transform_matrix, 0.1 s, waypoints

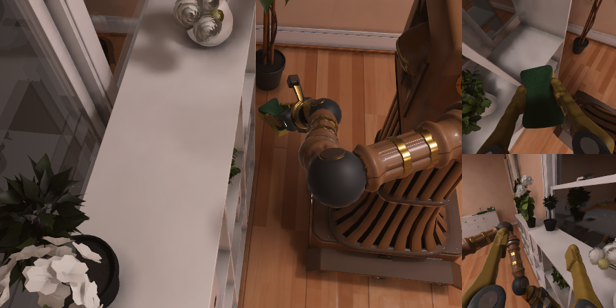R 385 21 591, 41 91 -7, 84 -41 -36, 100. L 428 44 176, 50 -50 -71, -69 -72 2, 39. Camera 416 760 1141, 10 -51 -85, -99 -13 -4
right matrix: 0.357 0.840 0.409 0.385 -0.087 -0.405 0.910 0.021 0.930 -0.361 -0.072 0.591; gripper: 0.100
left matrix: 0.525 -0.690 0.498 0.428 -0.480 -0.723 -0.496 0.044 0.703 0.022 -0.711 0.176; gripper: 0.039

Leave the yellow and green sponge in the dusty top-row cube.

right matrix: 0.357 0.840 0.408 0.385 -0.087 -0.405 0.910 0.021 0.930 -0.361 -0.071 0.582
left matrix: 0.525 -0.690 0.498 0.428 -0.480 -0.723 -0.497 0.043 0.703 0.022 -0.711 0.167; gripper: 0.037
